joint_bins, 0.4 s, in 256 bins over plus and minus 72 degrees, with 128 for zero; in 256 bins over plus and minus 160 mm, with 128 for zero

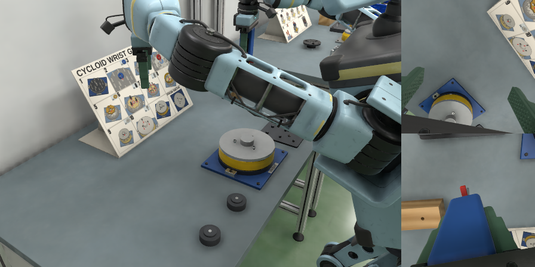R joints 125 41 -88 86 -80 101 37, 541 -245 258, 0 1 -100, -17 99 1, 42. L joints 133 19 -100 54 -72 99 71, 618 188 302, 0 0 -100, 60 -80 0, 110. Torso joints 448. Base. Camera 12 855 688, 46 -70 -54, -84 -54 0

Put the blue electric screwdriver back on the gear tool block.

127 128 127 103 122 130 111 74 128 128 128 128 128 128 128 254 128 128 128 128
